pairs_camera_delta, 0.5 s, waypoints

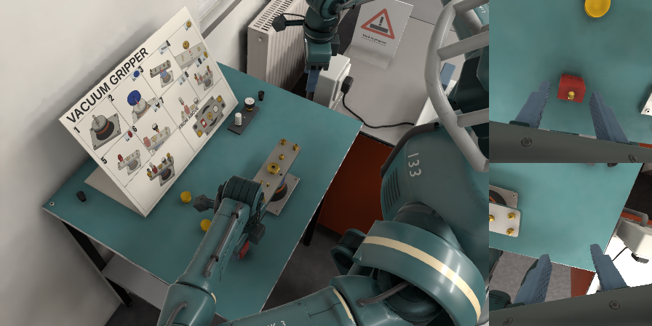R 152 -198 973, -1 56 83, 3 -83 56, 50. L -6 175 908, -1 56 83, 53 -70 48, 50. Base. Camera 892, 1 -57 -82

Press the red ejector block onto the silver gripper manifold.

R: position x=+0 y=+0 z=+0 | L: position x=+0 y=+9 z=+14 rotation rx=+0.1 ry=+0.0 rz=+0.0
